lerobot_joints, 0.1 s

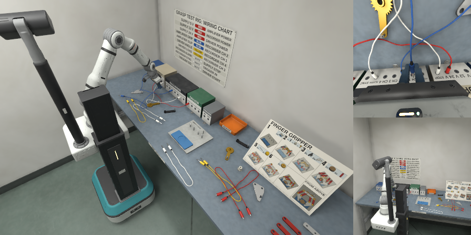R joints 75 32 112 -15 17 26, 189 -551 100, 1 -34 -94, 100 4 0, 13. Torso joints 519. Base. Camera -1013 105 1015, 60 -42 -68, -56 -83 1
{"j1.pos": 75.1, "j2.pos": 32.1, "j3.pos": 112.1, "j4.pos": -14.9, "j5.pos": 17.0, "j6.pos": 26.4, "grip.pos": 11, "t1.pos": 519.0, "forward.pos": 0.0, "left.pos": 0.0, "turn_left.pos": 0.0}

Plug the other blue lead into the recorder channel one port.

{"j1.pos": 75.9, "j2.pos": 37.2, "j3.pos": 108.7, "j4.pos": -16.3, "j5.pos": 15.0, "j6.pos": 27.1, "grip.pos": 0, "t1.pos": 519.1, "forward.pos": 0.2, "left.pos": 0.0, "turn_left.pos": 0.0}
